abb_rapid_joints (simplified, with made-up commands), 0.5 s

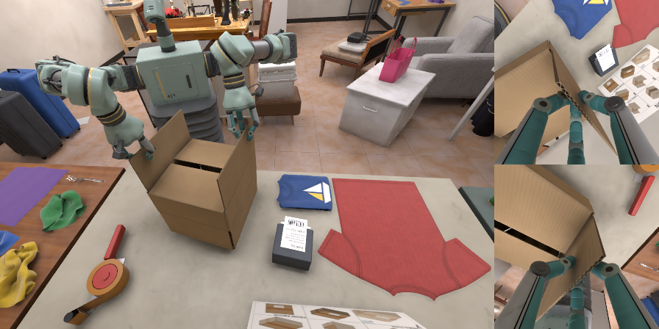R joints 116 16 -105 58 -98 124 -59, 565 -109 1140, -15 9 -98, -54 -84 0, 1, tips 0 -9 147, 4 5 146, -8 6 144. L joints 112 35 -89 92 -127 116 77, 579 193 1140, 32 3 -95, 49 85 20, 1, tips 0 11 147, 6 -4 146, -6 -5 146. Torso joints 352. Base. Camera 1108 90 1561, -69 13 -71, 25 96 -7
T_ROB_R: MoveAbsJ [116.3,15.6,-105.5,57.5,-98.4,124.3,-59.1], v10, fine, tool0;
T_ROB_R: g_MoveTo 1.4;
T_ROB_R: Set_thumb [0.0,-9.2,146.5];
T_ROB_R: Set_index [4.0,5.4,145.6];
T_ROB_R: Set_middle [-8.3,6.0,144.1];
T_ROB_L: MoveAbsJ [111.9,34.8,-88.8,92.0,-127.4,115.7,77.0], v10, fine, tool0;
T_ROB_L: g_MoveTo 1.0;
T_ROB_L: Set_thumb [0.0,10.9,146.8];
T_ROB_L: Set_index [5.7,-4.5,145.7];
T_ROB_L: Set_middle [-5.7,-4.6,145.7];
Set_torso [352.3];
Set_base [0.0,0.0,0.0];

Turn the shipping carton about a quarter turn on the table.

T_ROB_R: MoveAbsJ [115.5,15.4,-104.8,58.3,-98.3,123.2,-57.5], v20, fine, tool0;
T_ROB_R: g_MoveTo 0.0;
T_ROB_R: Set_thumb [0.0,1.8,140.7];
T_ROB_R: Set_index [-4.8,-3.1,138.7];
T_ROB_R: Set_middle [-1.6,1.4,140.1];
T_ROB_L: MoveAbsJ [111.0,35.8,-88.9,93.1,-127.8,115.0,77.4], v30, fine, tool0;
T_ROB_L: g_MoveTo 0.0;
T_ROB_L: Set_thumb [0.0,-0.1,141.2];
T_ROB_L: Set_index [-5.3,3.0,138.5];
T_ROB_L: Set_middle [4.3,2.9,138.9];
